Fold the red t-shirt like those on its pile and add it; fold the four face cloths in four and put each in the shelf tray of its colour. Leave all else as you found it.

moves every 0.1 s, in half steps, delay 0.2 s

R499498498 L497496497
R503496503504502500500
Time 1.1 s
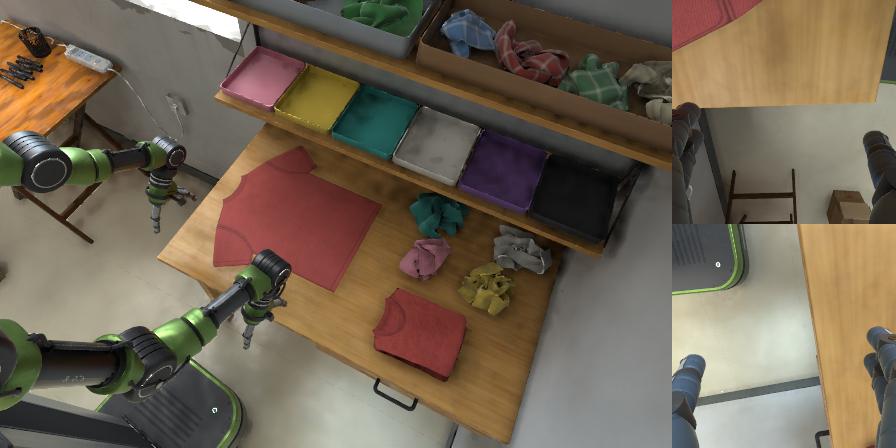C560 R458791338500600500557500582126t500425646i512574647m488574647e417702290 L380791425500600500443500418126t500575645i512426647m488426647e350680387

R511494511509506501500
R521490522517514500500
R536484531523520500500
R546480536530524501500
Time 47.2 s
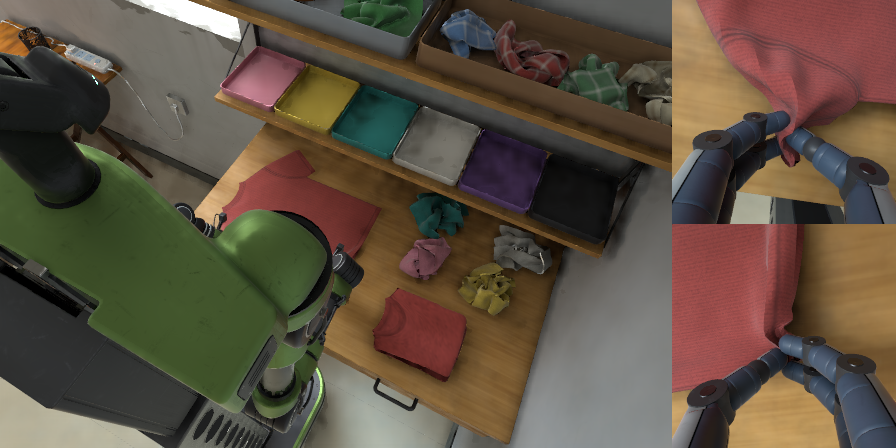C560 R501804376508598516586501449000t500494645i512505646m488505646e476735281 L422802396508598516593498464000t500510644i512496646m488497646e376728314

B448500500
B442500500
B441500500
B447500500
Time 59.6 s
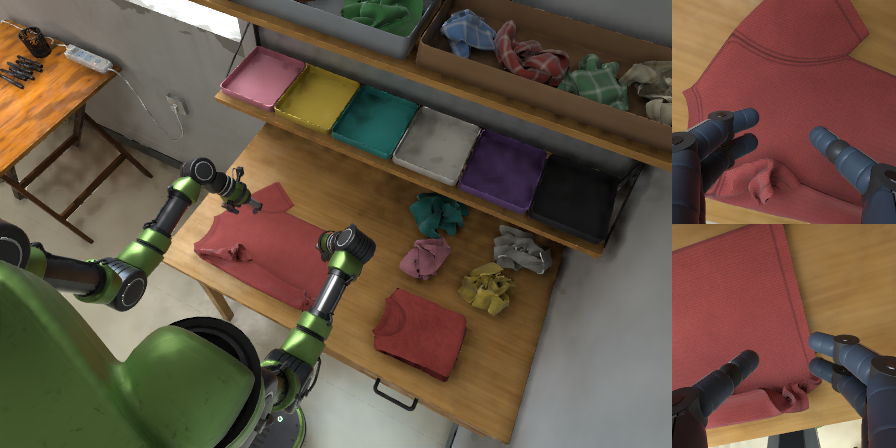C560 R506787382504600509579502438036t500472646i512526646m488526647e479735289 L436787426509598517598495479038t500528645i512473646m488473646e380734341

R470482445523532500500t500505500 L474482439518474476500t500488497i500509498m500509498
R469480443524534501500t500507498i500494499m500494499 L472480440518474476500t500497499i500503499m500502499
R470482445526534501500t500502500i500499500m500499500 L475482441518474474500t500489497i500509498m500509498
R470484445526534501500 L475482441520474473500t500505502i500497502m500498502
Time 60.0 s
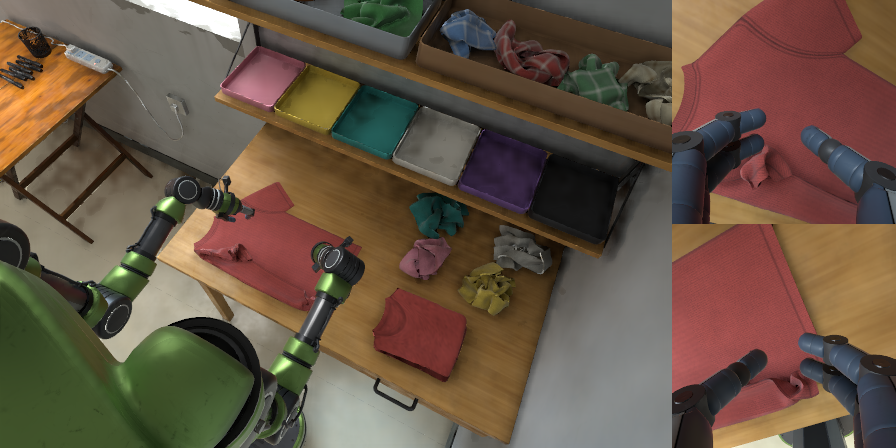C560 R501785374507598519568510427024t500479645i512520646m488519647e472737276 L433784417518595527598484491024t500520644i512479646m488479645e373737327

R470484445525534499500 L475484441520474473500i500496502m500497502
R468484446525534499500 L474484439520474473500
R468482444525534499500 L474482439520474473500i500498500m500498500
R468484444525534499500 L476482438518474474500
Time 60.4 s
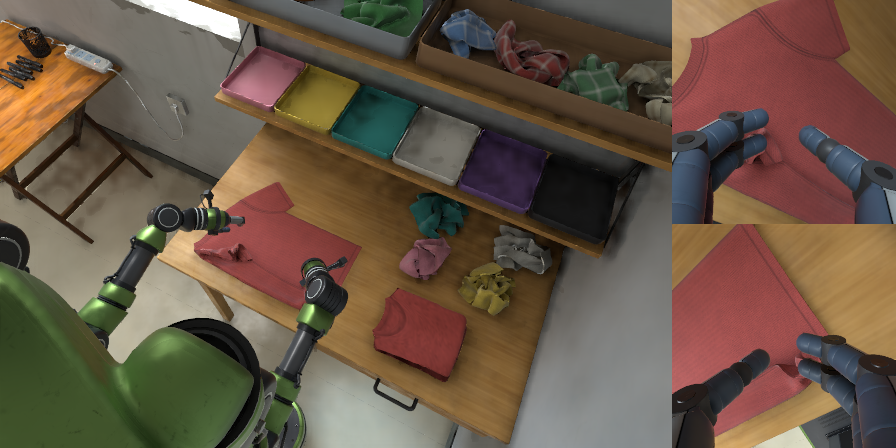C560 R497782365512594532552521417022t500480645i512519646m488518646e463737257 L429781408527587540595469503027t500522645i512478647m488478647e365737307

R468482446525534499500 L476482438518474476500
R471484447523534500500 L477482440518474476500
R474486454522528500500 L480484448517478478500
R480488465517522500500 L483488462513482484500
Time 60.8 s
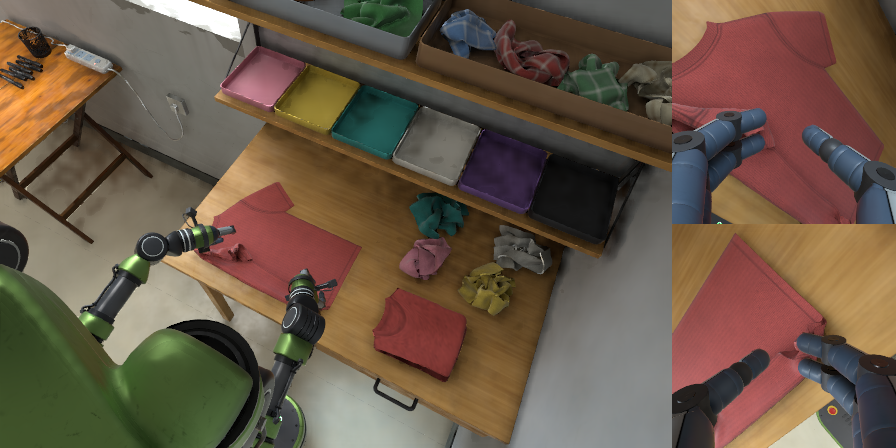C560 R491779356520589542535534412022t500480646i512519646m488519647e456733239 L425778398532578554588455513029t500524646i512477647m488477647e357733290

R488492479 L488494479507488491500
R495496491504506500500 L495498491
hold
hold
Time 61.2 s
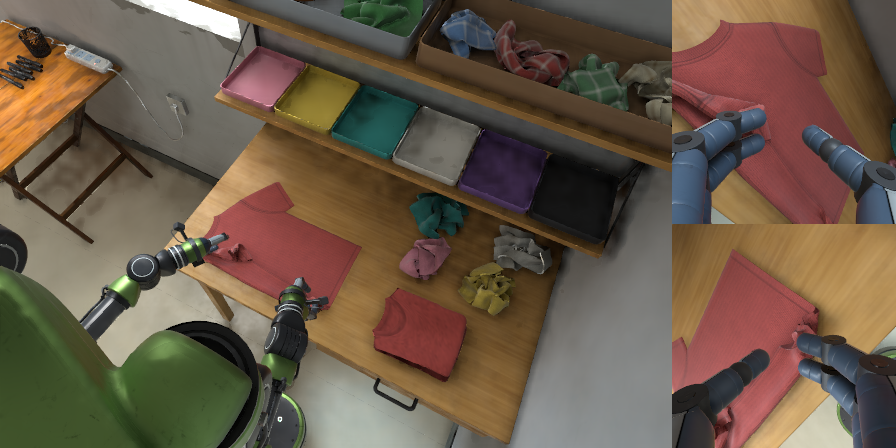C560 R488777351525585547524542412022t500480646i512519646m488519647e457728227 L422776392533571562582446518029t500524646i512477647m488477647e349728280

hold
hold
L499500498
hold
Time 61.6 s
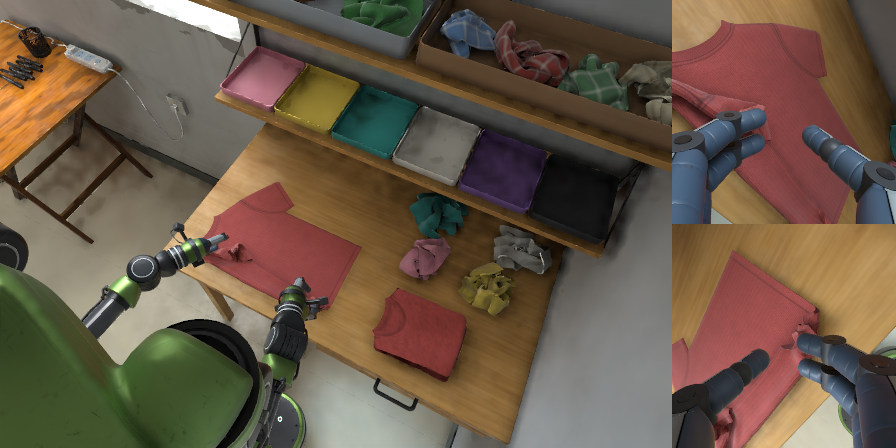C560 R488777351525585547523542412022t500480646i512519646m488519647e457728226 L422776392533571562582446518029t500524646i512477647m488477647e349727280

R501502502
hold
hold
hold
hold
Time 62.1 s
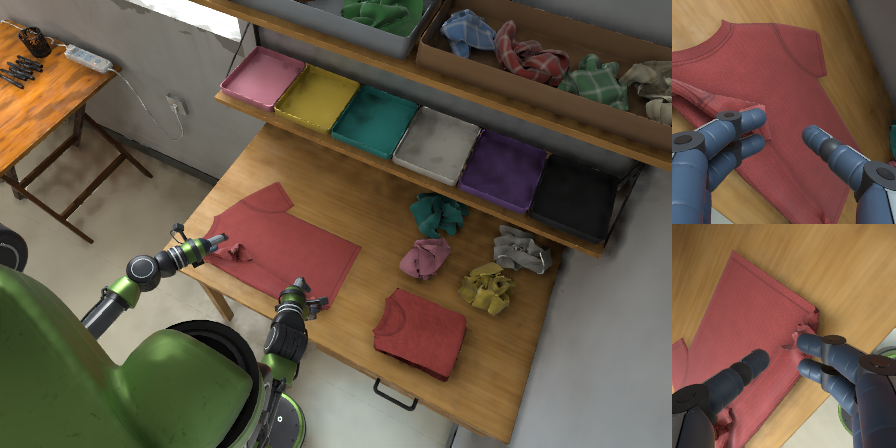C560 R488777351525585547523542412022t500480646i512519646m488519647e457728226 L422776392533571562582446518029t500524646i512477647m488477647e349727280

R500504500 L500504500
R500514500e501516497 L500516500e500516500
R500532500e501534497 L500532500e500534500
R499550498e501548497 L500550500e500550500
R499564498e500554500 L500564500e501554502
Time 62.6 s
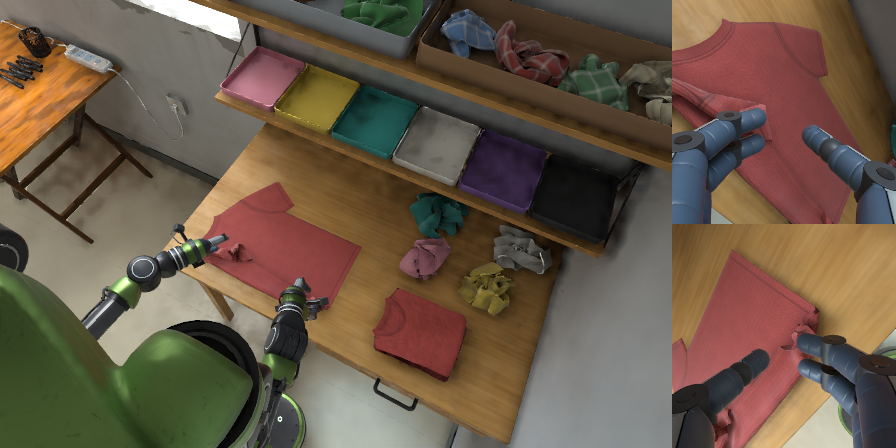C560 R488778351525585547523542412022t500480646i512519646m488519647e457728226 L422777392533571562582446518029t500524646i512477647m488477647e349728280

R500564500e500554500 L500564500e501554502
R500560500e500554500 L500560500e501554502
R500552500e500554500 L500552500e500552500
R500550500e499552498 L500550500e499552498
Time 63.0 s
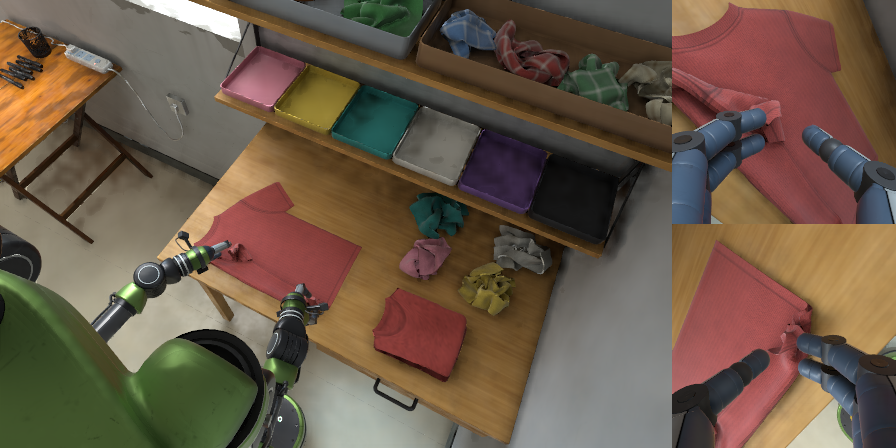C560 R488789351525585547523542412022t500480646i512519646m488519647e457737226 L422788392533571562582446518029t500524646i512477647m488477647e349736280

R500548500e499552498 L500548500e499552498
R500540500e499552498 L499538498e499550496
Re501536497 L499524498e499536496
hold
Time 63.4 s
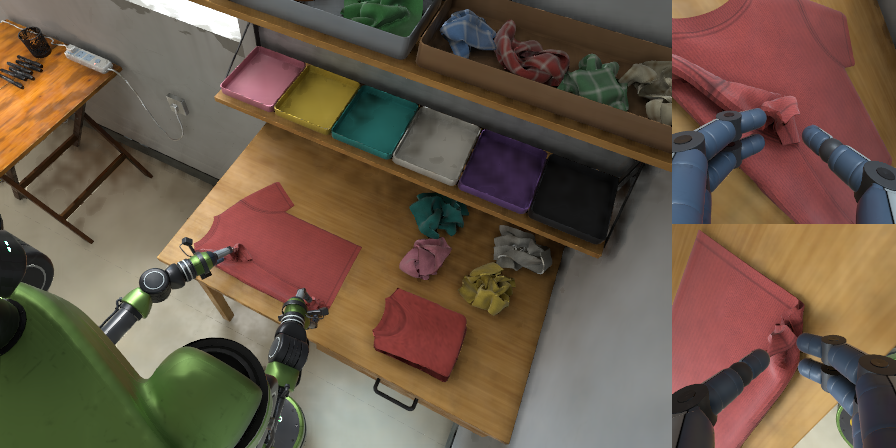C560 R488798351525585547523542412022t500480646i512519646m488519647e457746227 L422796392533571562582446518029t500524646i512477647m488477647e349745280

L500502500
hold
hold
hold
R500502500502500499500 L501500502499498496500
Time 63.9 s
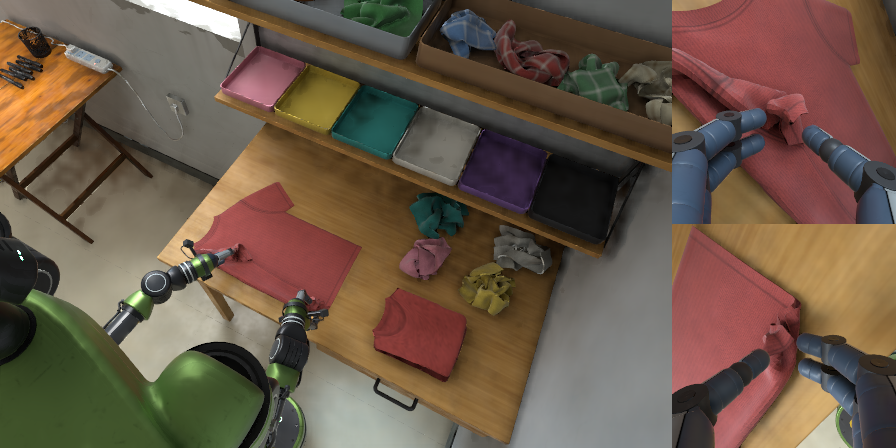C560 R488799351525585547523542412022t500480646i512519646m488519647e457751226 L422798392533571562582446518029t500524646i512477647m488477647e349750280

R500504500504500499500 L501500504498494494500
R499508503507500497500 L503502507496490491500
R500510504509500495500 L506502510493486488500
R500512506510500494500 L507504512492484486500
R503512507509500495500 L509504512492482486500
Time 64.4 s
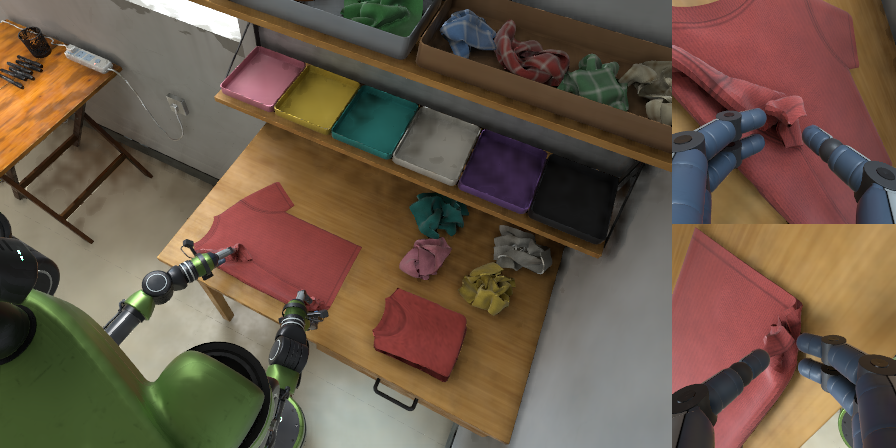C560 R488800351526583549524544413022t500480646i512519646m488519647e457750226 L423798392533571563579443522029t500524646i512477647m488477647e348750280

R504514509509500496500 L509506512493484488500
R505516509507500497500 L509508513494486490500
R507520512 L508514516
R508522514 L509518518499496496500
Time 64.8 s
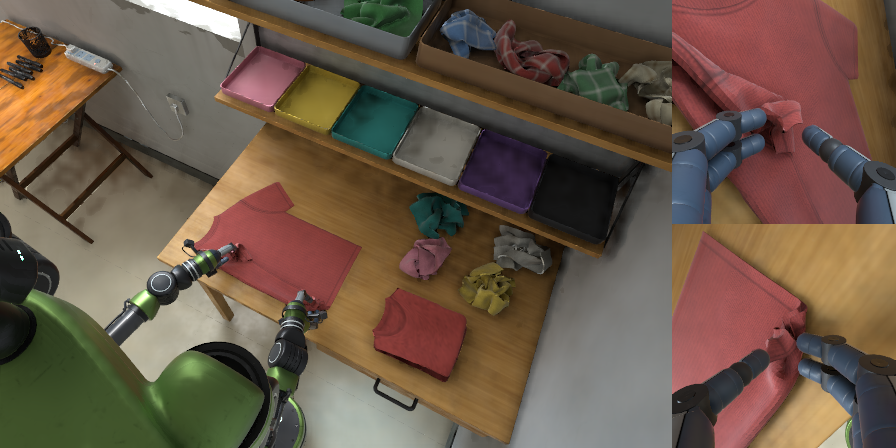C560 R489802353528580554525548416022t500480646i512519646m488519647e457750226 L424799395533571563572438532029t500524646i512477647m488477647e347751283

R508520514 L508518514
R506516510 L505516513
L503508507
hold
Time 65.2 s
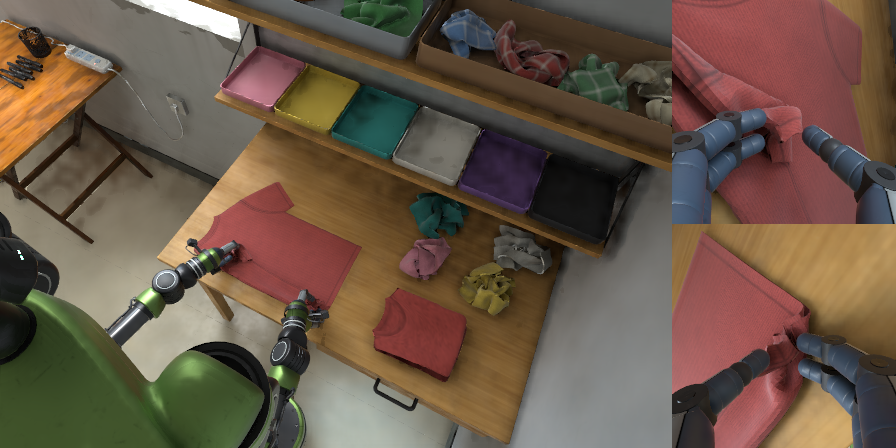C560 R490806355529579555525549417022t500480646i512519646m488519647e457751228 L426802397533571563569437535029t500524646i512477647m488477647e349753286

hold
hold
Rt500505500i500496500m500495500 Lt500495500i500505500m500505500
hold
Rt500505500i500495500m500495500 Lt500495500i500505500m500505500
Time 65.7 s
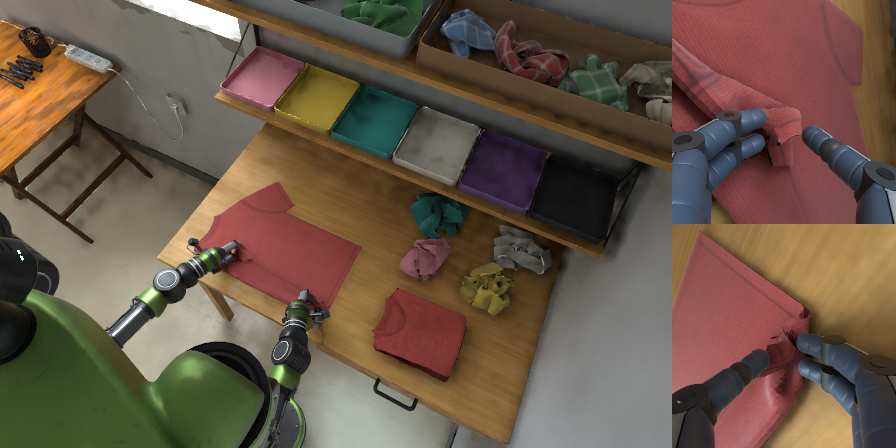C560 R491807355529579555525549417022t500480646i512519646m488519647e457752229 L426803398533571563569437535029t500523646i512477647m488477647e350753287

Rt500505500i500495500m500495500 Lt500495500i500505500m500505500
Rt500505500i500495500m500495500 Lt500495500i500505500m500505500
Rt500505500i500495500m500495500 Lt500495500i500505500m500505500
Rt500505500i500495500m500495500 Lt500495500i500505500m500505500
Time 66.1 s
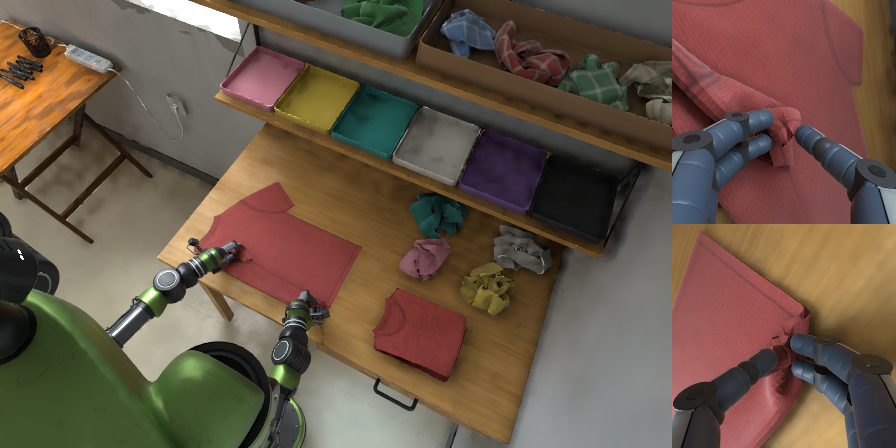C560 R491807355529579555525549417009t500486646i512513647m488512647e457752229 L426803398533571563569437535016t500517646i512484647m488484647e350753287

Rt500505500i500495500m500495500 Lt500495500i500505500m500505500
Rt500505500i500495500m500495500 Lt500494500i500505500m500505500
Rt500505500i500495500m500494500 Lt500494500i500505500m500505500
Rt500506500i500495500m500494500 Lt500494500i500505500m500505500
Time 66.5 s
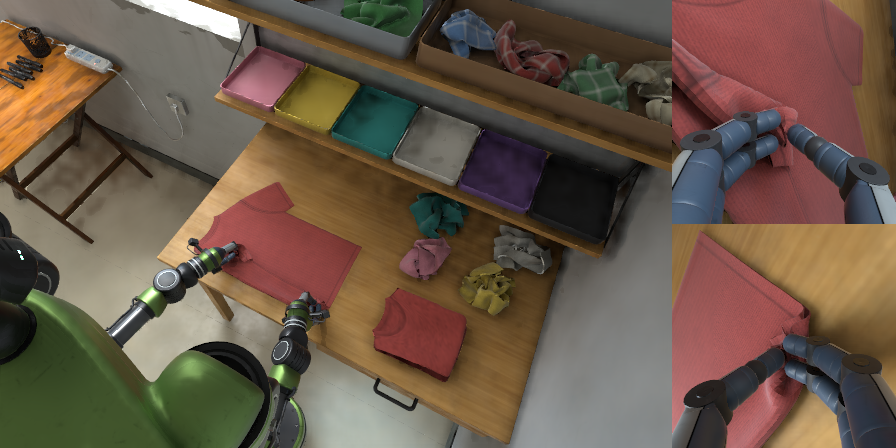C560 R491807355529579555525549417000t500492646i512507647m488507647e457752229 L426803398533571563569437535004t500511646i512489647m488489647e350753287

Ri500495500m500494499 Lt500494500i500505500m500506500
Rt500514493i500490496m500488494 Lt500494499i500506500m500507499
Rt500526484i500481490m500478488 Li500506500m500508499
Rt500533477i500475485m500471483 Lt500487494i500508496m500512495
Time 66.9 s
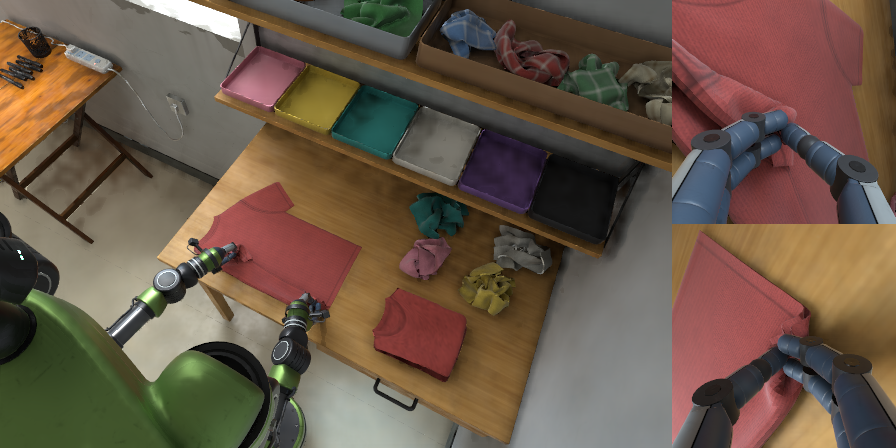C560 R491807355529579555525549417000t500494647i512503647m488506649e457752229 L426803398533571563569437535000t500506647i512495647m488492648e350753287

Ri500477486 Lt500475485i500517490m500521489
Lt500466477i500524485m500529483
Rt500528480
Li500520487
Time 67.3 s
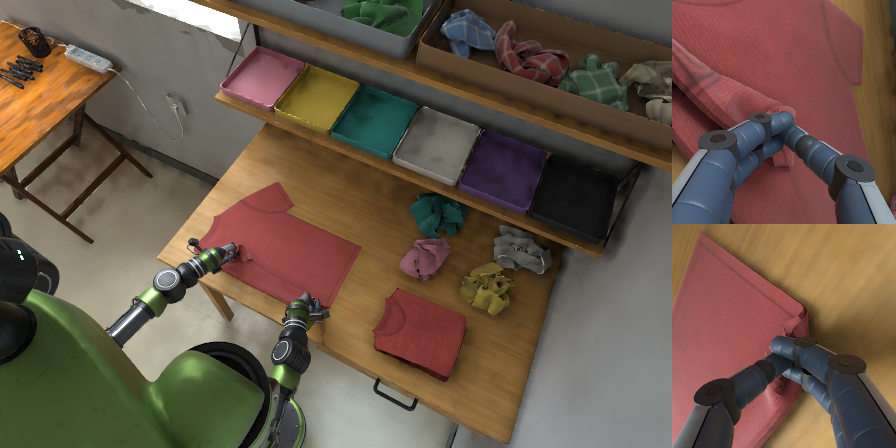C560 R491806356529579555525549417000t500499645i512498645m488504647e457752229 L426803398533571563569437535000t500504646i512500646m488493648e350753287

Li500519488
hold
hold
hold
Rt500526482i500483489
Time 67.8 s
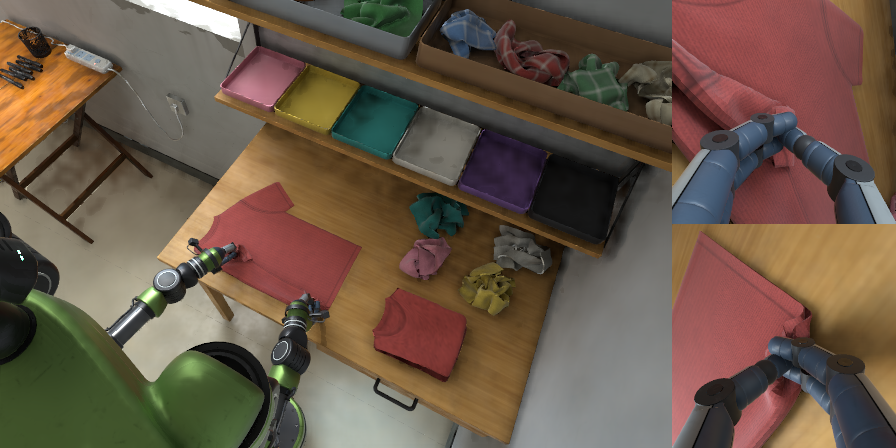C560 R490807355529579555525549417000t500501643i512496644m488503647e457752229 L426803398533571563569437535000t500503646i512501645m488493648e350753287

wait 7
R502496495 L500492500499502503500
R502490489499498498500 L499482503496504506500
R505482479 L498470505491506510500
R506478470 L495460508488506513500
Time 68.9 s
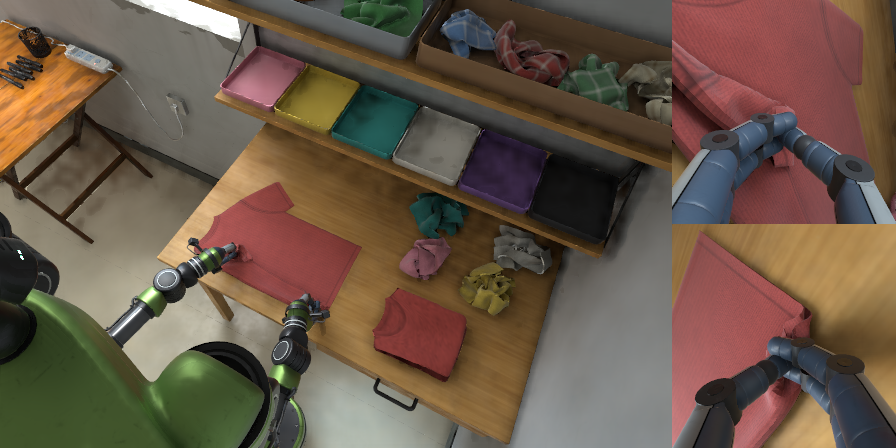C560 R491806355528579555525549417000t500501643i512496644m488503647e457752229 L426802398533571562570438535000t500503646i512501645m488493648e350753287

R506476466499498498500 L491456510486508514500
R505478464 L490454513485508517500
R504482466 L492458512485508517500
R501484470498498501500 L494460511484506515500
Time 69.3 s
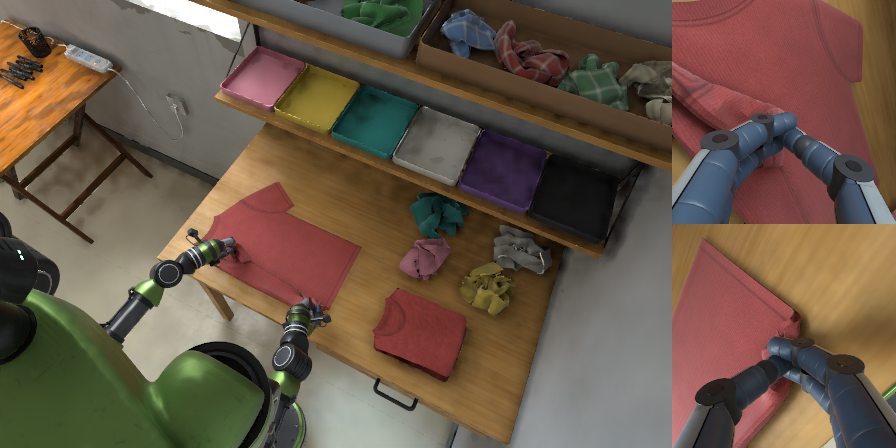C560 R492803350529579555527548417000t500501643i512496644m488503647e454750226 L425796399530577556576445535000t500503646i512501645m488493648e352754287

R501486474 L494464511482506514500
R500488477496498501500 L494466513480504514500
R500492478 L496470512480504514500
R500492478496500500500 L498472511480504514500
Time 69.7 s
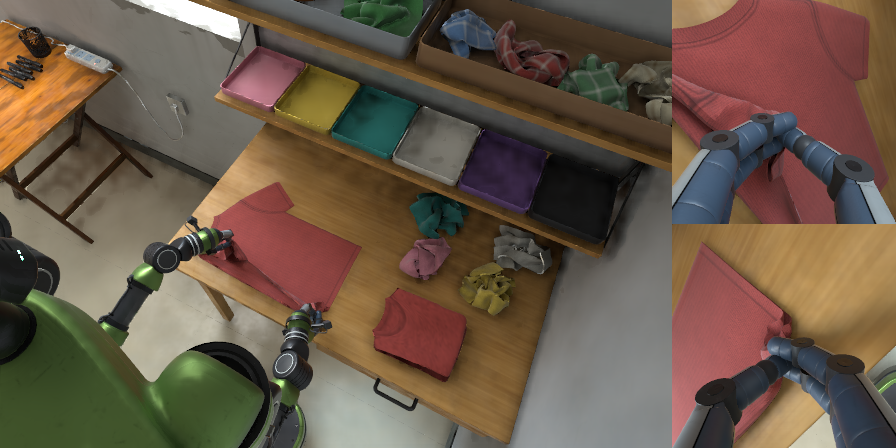C560 R492800345528579554528548417000t500501643i512496644m488503647e449747222 L424789401525585547582455537000t500503646i512501645m488493648e356755291

R498492479 L499472513480504514500
R498492477496500500500 L499470513479504512500
R497494475496498501500 L499470515479504512500
R498494477496498501500 L499472513481504512500
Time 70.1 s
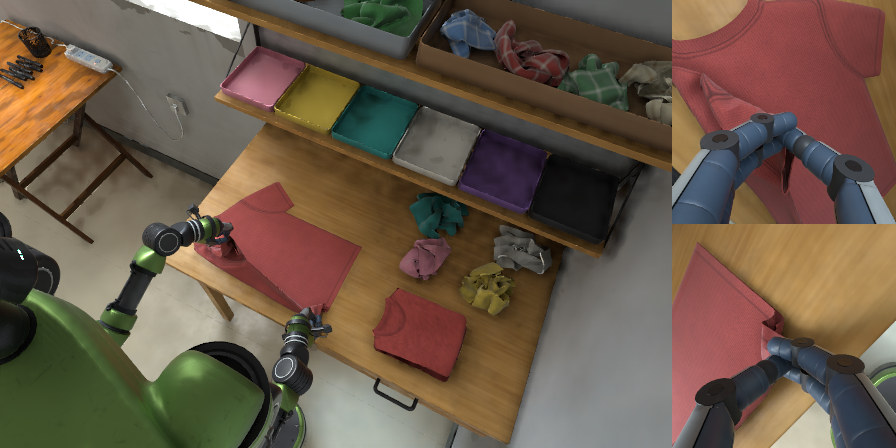C560 R492799342528580553528546416000t500501643i512496644m488503647e447746221 L423785403519591536586467539000t500503646i512501645m488493648e360758299

R498496479 L498476511483504511500
R498496484 L499482509487502509500
R500498489498500501500 L500488504
Lt500470479
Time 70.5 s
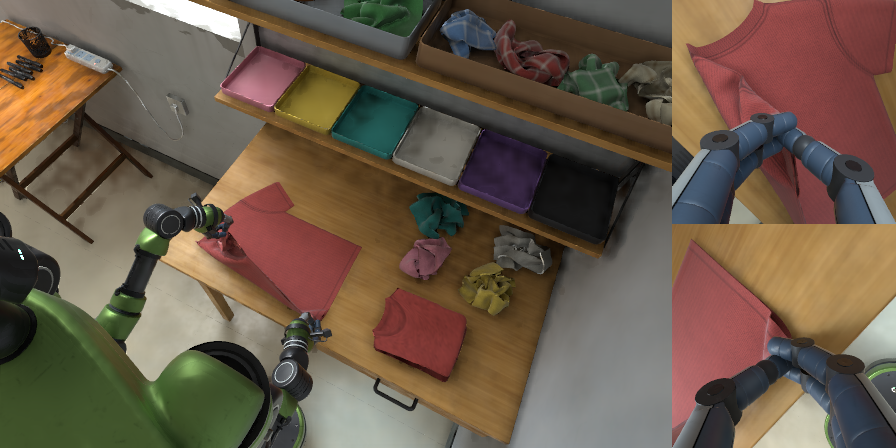C560 R491798338527581551528544415000t500501643i512496644m488503647e443744219 L423781405514596525588477541000t500502645i512501645m488493648e365760309

hold
hold
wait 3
R499498503496500501500 L499502498498502501500
R500496504491498504500 L499504496494502502500
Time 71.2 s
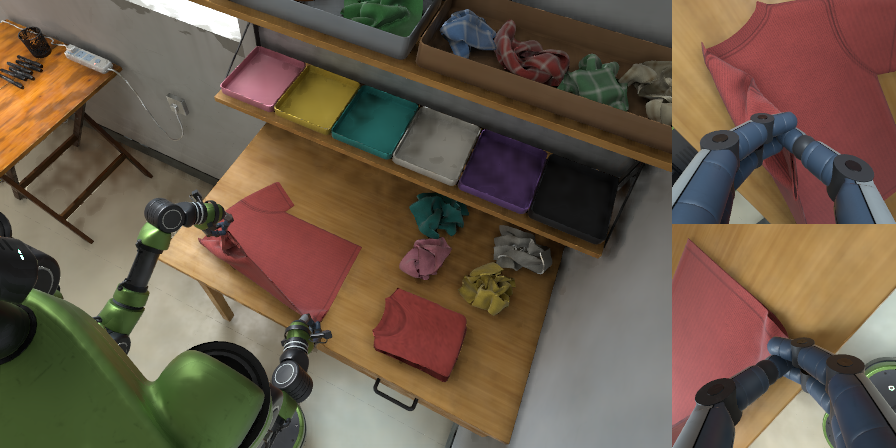C560 R492798337527582551528544415000t500501643i512496644m488503647e442743219 L423780405512597523589479541000t500502645i512501645m488493648e367760312

R502494510482498509500 L496506495491502505500
R504494511476498511500 L495508493488500507500
R506494515472498515500 L495512493486500508500
R506494515470498516500 L498514494486502508500
